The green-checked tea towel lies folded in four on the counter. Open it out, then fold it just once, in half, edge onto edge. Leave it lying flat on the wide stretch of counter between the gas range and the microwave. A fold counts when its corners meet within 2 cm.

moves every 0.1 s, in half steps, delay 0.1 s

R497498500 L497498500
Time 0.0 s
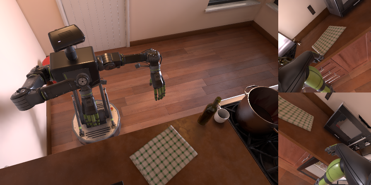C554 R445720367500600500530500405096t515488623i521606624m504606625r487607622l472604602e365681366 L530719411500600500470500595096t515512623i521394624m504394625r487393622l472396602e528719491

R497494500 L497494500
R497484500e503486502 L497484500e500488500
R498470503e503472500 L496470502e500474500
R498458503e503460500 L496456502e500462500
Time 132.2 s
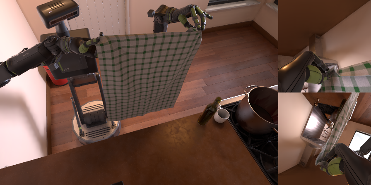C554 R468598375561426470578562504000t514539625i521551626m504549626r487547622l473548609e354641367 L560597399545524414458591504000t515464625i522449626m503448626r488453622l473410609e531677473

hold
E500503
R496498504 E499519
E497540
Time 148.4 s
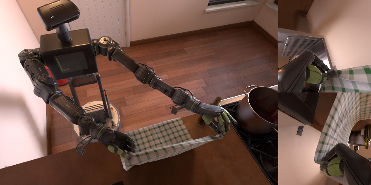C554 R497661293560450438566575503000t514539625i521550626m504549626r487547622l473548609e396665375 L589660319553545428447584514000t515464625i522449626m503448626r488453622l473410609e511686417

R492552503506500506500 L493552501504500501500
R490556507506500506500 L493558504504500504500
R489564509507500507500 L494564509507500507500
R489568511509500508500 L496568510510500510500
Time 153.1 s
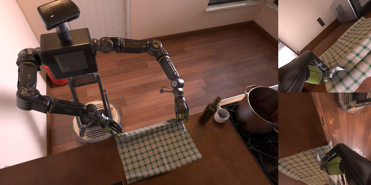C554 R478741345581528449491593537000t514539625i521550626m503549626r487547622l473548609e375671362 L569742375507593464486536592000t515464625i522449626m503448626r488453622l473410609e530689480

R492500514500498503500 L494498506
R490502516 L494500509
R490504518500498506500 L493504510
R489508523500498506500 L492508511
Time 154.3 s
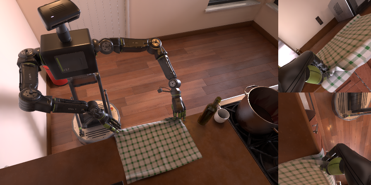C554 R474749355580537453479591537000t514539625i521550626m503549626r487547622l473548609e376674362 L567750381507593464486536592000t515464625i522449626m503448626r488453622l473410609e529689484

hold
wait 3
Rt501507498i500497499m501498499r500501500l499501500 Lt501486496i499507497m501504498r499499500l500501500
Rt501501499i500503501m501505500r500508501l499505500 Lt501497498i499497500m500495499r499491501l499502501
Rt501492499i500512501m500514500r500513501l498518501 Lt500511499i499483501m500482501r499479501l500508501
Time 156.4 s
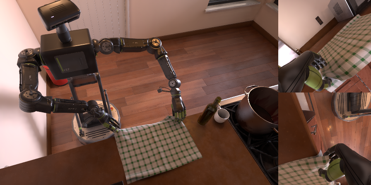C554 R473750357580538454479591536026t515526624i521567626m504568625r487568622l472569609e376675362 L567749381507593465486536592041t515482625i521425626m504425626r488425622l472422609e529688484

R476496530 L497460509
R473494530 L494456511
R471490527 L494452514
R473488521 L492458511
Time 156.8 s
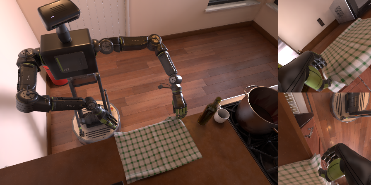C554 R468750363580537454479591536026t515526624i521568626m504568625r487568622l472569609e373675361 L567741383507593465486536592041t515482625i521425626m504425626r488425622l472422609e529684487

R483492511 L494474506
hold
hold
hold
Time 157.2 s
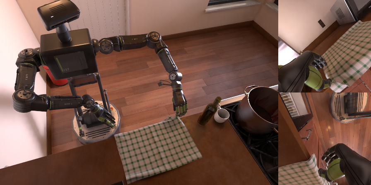C554 R465749365580537454479591536026t515526624i521568626m504568625r487568622l472569609e371673360 L566737384507593464486536592041t515482625i521425626m504425626r488425622l472422609e529681489

hold
R497498503
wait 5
Li500497500
Li499495501
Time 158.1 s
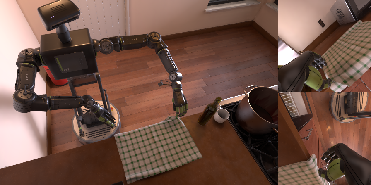C554 R466749365580538454479591536026t515526624i521568626m504568625r487568622l472569609e371674360 L566737384507593464486536592042t515482625i521425626m504425626r488425622l472422609e529681489

Li500495501
Li501495500
Li501495500
Li501495500
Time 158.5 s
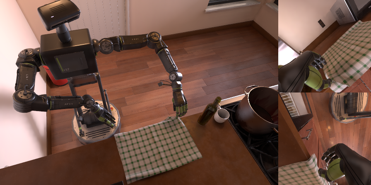C554 R466749365580538454479591536026t515526624i521568626m504568625r487568622l472569609e371674360 L566737384507593464486536592045t515482625i521418627m504425626r488425622l472422609e529681489

Li501495500
Li501495500
Li500495500
Li500495500
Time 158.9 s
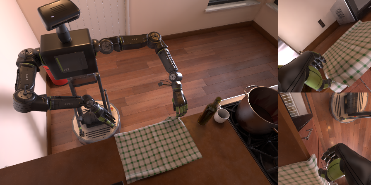C554 R466749365580538454479591536026t515526624i521568626m504568625r487568622l472569609e371674360 L566737384507593464486536592048t515482625i522412627m504425626r488425622l472422609e529681489

Li500495500
Li500495499
Li501491498
Li501491498
Li501491498
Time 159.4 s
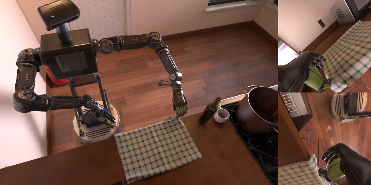C554 R466749365580538454479591536026t515526624i521568626m504568625r487568622l472569609e371674360 L566737384507593464486536592052t515482625i523403626m504425626r488425622l472422609e529681489

Li501491497
Li500491497
Li500492497
Li500493497
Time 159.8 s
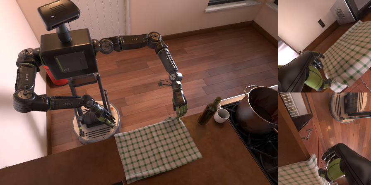C554 R466749365580538454479591536026t515526624i521568626m504568625r487568622l472569609e371674360 L566737384507593464486536592059t515482625i524391622m504425626r488425622l472422609e529681489

hold
Li501495498
Li501495498e500506497
Le500506497
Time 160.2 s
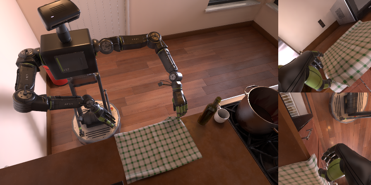C554 R466749365580538454479591536026t515526624i521568626m504568625r487568622l472569609e371674360 L566737384507593464486536592063t515482625i524383619m504425626r488425622l472422609e529681489

Li500496498e500504497
Le500502497
Le497538503
Li500497498e494554506
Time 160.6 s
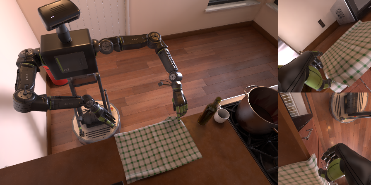C554 R466749365580538454479591536026t515526624i521568626m504568625r487568622l472569609e371674360 L566737384507593464486536592065t515482625i525378616m504425626r488425622l472422609e529681489

Li500497498e492568511
Li500497498e487580516
L510502524i501497498e485584518
L499500533496494499500i501497498e480566528
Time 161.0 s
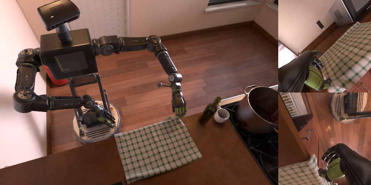C554 R465749365580538454478591537026t515526624i521568626m504568625r487568622l472569609e371674360 L565738382506593464488536592067t515482625i525375614m504425626r488425622l472422609e528690489

L479510533493496499500i500497498
L472512537491496497500i500497498
L471518541490494499500i500497498
L468526547489494497500i500497498
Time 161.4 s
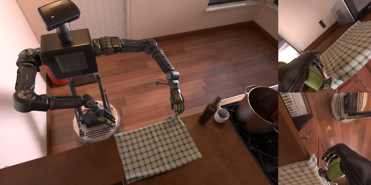C554 R466749365580538454479591536026t515526624i521568626m504568625r487568622l472569609e371674360 L563740389508592461484540590069t515482625i525371611m504425626r488425622l472422609e523702497

L466534551489494497500i500497497
L465548558489492497500i500497497
L464558562489492497500
L465568561489494500500i501497497
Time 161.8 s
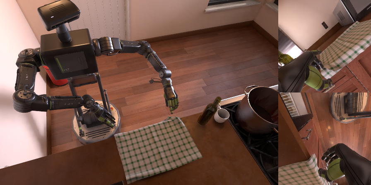C554 R466749365580538454479591536026t515526624i521568626m504568625r487568622l472569609e371674360 L557748400512588454480548586069t515482625i525370610m504425626r488425622l472422609e511715509

L468574553489494500500
L476578536491494497500
L485578519494496497500
L490576507494498500500
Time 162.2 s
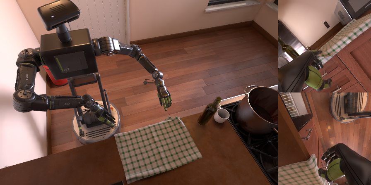C554 R466749365580538454479591536026t515526624i521568626m504568625r487568622l472569609e371674360 L550764411516584448476555580069t515482625i526370610m504425626r488425622l472422609e493730515

L493572501
L494560500499498499500
L497548497
L500538489500500500500
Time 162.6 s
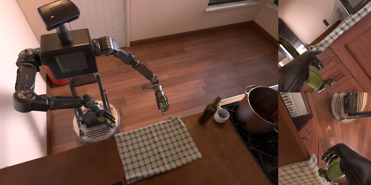C554 R466749365580538454478591536026t515526624i521568626m504568625r487568622l472569609e371674360 L549780412517582445475557578069t515482625i526370610m504425626r488425622l472422609e483742508

L503526483
L503512489
L500502497
hold
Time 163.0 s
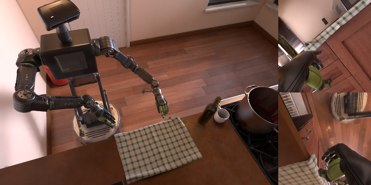C554 R466749365580538454479591536026t515526624i521568626m504568625r487568622l472569609e371674360 L550787409517582445475557578069t515482625i526370610m504425626r488425622l472422609e482746502

hold
L503494491
L508492480e518494487
L513492476
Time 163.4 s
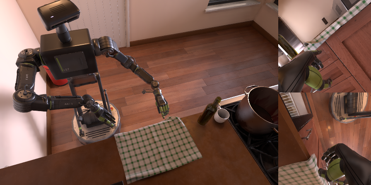C554 R466749365580538454479591536026t515526624i521568626m504568625r487568622l472569609e371674360 L551786407517582445475557578069t515482625i526370610m504425626r488425622l472422609e483746501

L513492479
L507494482
L504494487
hold
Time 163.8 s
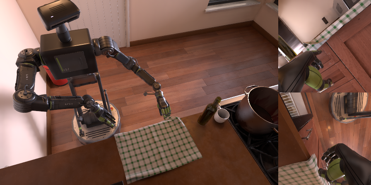C554 R466749365580538454478591536026t515526624i521568626m504568625r487568622l472569609e371674360 L553786403517582445475557578069t515482625i526370610m504425626r488425622l472422609e487745498

hold
hold
L499492496499500499500
L499488490496500499500
L497484489
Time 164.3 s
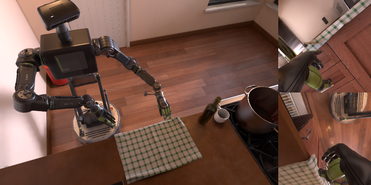C554 R466749365580538454479591536026t515526624i521568626m504568625r487568622l472569609e371674360 L554785402517582445475557578069t515482625i526370610m504425626r488425622l472422609e487745497

L497482489496500499500
L499478490
L499476493494500497500
L499470496494500497500
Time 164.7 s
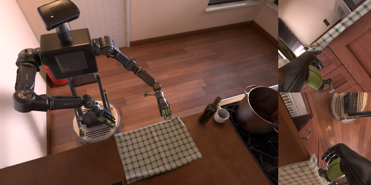C554 R466749365580538454479591536026t515526624i521568626m504568625r487568622l472569609e371674360 L554782399518580443476560576069t515482625i526370610m504425626r488425622l472422609e488745496

L500466497493500499500
L501462499493500499500
L499462496491500497500
L500464494493500496500
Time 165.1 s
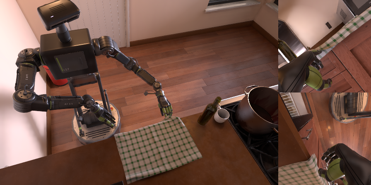C554 R466749365580538454479591536026t515526624i521568626m504568625r487568622l472569609e371674360 L554775398519577439477564573069t515482625i526370610m504425626r488425622l472422609e488745497

L500468492491500497500e506498497
L503470489
L503474491
L503476491
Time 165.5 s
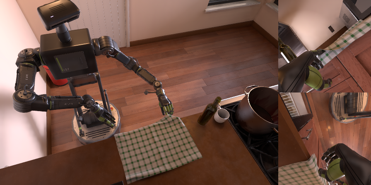C554 R466749365580538454479591536026t515526624i521568626m504568625r487568622l472569609e371674360 L555768396520573435478568570069t515482625i526370610m504425626r488425622l472422609e489744497

L503478494
L503480494
L503484497
hold
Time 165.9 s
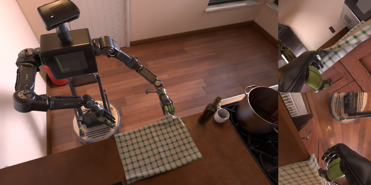C554 R466749365580538454479591536026t515526624i521568626m504568625r487568622l472569609e371674360 L556764394520573435478568570069t515482625i526370610m504425626r488425622l472422609e492742498

hold
L497496500
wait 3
L504496501
L511496503
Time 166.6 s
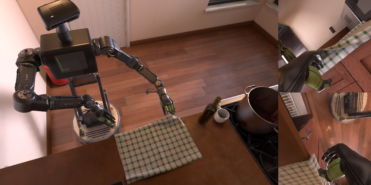C554 R466749365580538454479591536026t515526624i521568626m504568625r487568622l472569609e371674360 L556763394520573435478568570069t515482625i526370610m504425626r488425622l472422609e492741497

L514494503
L516492504
L517494506
L517496506
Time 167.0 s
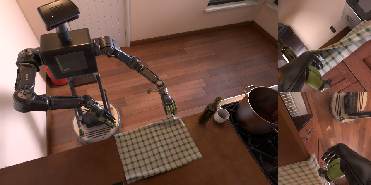C554 R466749365580538454479591536026t515526624i521568626m504568625r487568622l472569609e371674360 L560763394520573435478568570069t515482625i526370610m504425626r488425622l472422609e494741496

L520496508
L523496508
L526498511
L527498515
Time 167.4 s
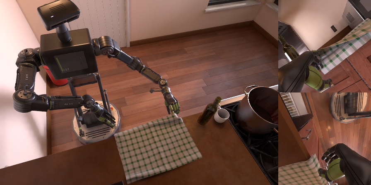C554 R466749365580538454479591536026t515526624i521568626m504568625r487568622l472569609e371674360 L565763395520573435478568570069t515482625i526369610m504425626r488425622l472422609e496741494

L528502517
L528502517
L526504520
L523506522
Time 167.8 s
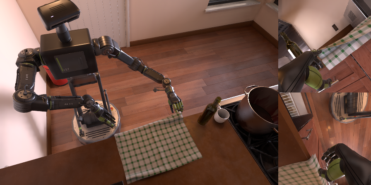C554 R466749365580538454479591536026t515526624i521568626m504568625r487568622l472569609e371674360 L571764399520573435478568570069t515482625i526369610m504425626r488425622l472422609e498741491

L521506524
L519508524
L516508524
L514506523i500497497
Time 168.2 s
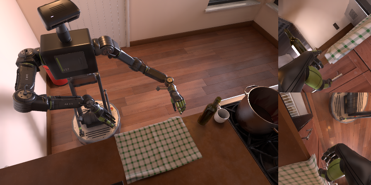C554 R466749365580538454479591536026t515526624i521568626m504568625r487568622l472569609e371674360 L576766403520573435478568570069t515482625i526369610m504425626r488425622l472422609e499740489

L511504520
L509504520
L507504518
L506504517
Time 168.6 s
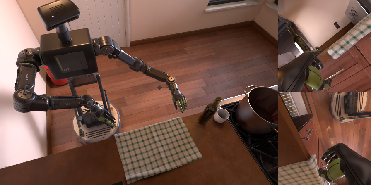C554 R466749365580538454479591536026t515526624i521568626m504568625r487568622l472569609e371674360 L580768408520573435478568570069t515482625i526370610m504425626r488425622l472422609e500740488

L503502514
L502502513
L500500508
L499498504
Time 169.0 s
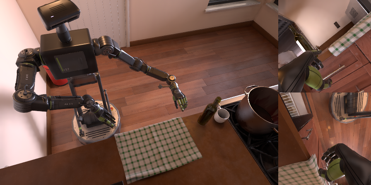C554 R466749365580538454479591536026t515526624i521568626m504568625r487568622l472569609e371674360 L581769411520573435478568570069t515482625i526370610m504425626r488425622l472422609e500739488

hold
hold
hold
hold
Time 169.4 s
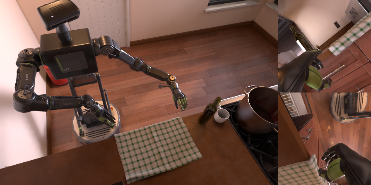C554 R466749365580538454479591536026t515526624i521568626m504568625r487568622l472569609e371674360 L581769411520573435478568570069t515482625i526370610m504425626r488425622l472422609e500739488

hold
Lt505498500i500496497m500499500
Lt529484498m500488502r500495501
Lt548463485i501493494m500466502r498475500l497492499
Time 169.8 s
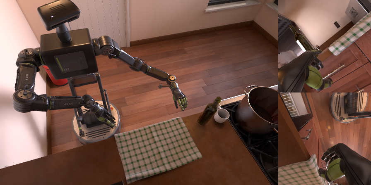C554 R466749365580538454479591536026t515526624i521568626m504568625r487568622l472569609e371674360 L581769411520573435478568570069t519480625i526368609m504424626r488425622l472422609e500739488

Lt546444468i501491490m501438487r497456494l493478494
Lt518437457i501493493m501441477r496445480l490465484
Lt489450464i500495495m501467482r497459478l491466478
Lt484473481i500497496m500489491l495480484
